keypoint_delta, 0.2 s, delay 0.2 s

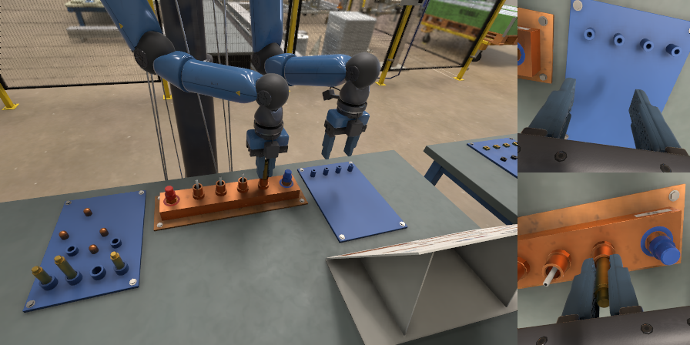R 39 450 530, 0 100 0, 96 0 26, 16. L 242 415 585, 0 100 -1, 96 0 26, 60. Base. Camera 539, 3 65 76, 100 -5 0

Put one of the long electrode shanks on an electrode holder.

R500500500488501497512501503 L500500500
